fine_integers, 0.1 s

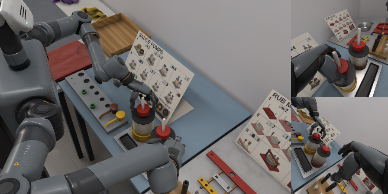R 431 -355 1143, 12 24 -96, 68 68 26, 73, tips 16 2 123, 28 91 125, 6 91 124, -13 40 66. L 452 -53 1047, -10 -37 -92, -97 25 0, 71, tips 17 -3 124, 28 -90 125, 6 -90 125, -13 -40 67. Base. Camera 195 -784 1967, 23 63 -74, 94 -35 0
43090,-35498,114335,11688,28629,4260,7254,1623,208,12341,2759,9083,12479,560,9141,12440,-1313,4045,6627,45184,-5265,104729,17166,-22273,3404,7065,1690,-299,12370,2751,-8999,12471,560,-9030,12491,-1310,-4026,6687,0,0,0

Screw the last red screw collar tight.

43085,-35492,114332,11689,28627,4258,7226,1636,216,12344,2809,9058,12482,560,9122,12439,-1332,4044,6599,45100,-5210,104712,19016,-21035,3700,7095,1704,-239,12371,2768,-9021,12466,560,-9107,12492,-1312,-4026,6697,24,1,-2
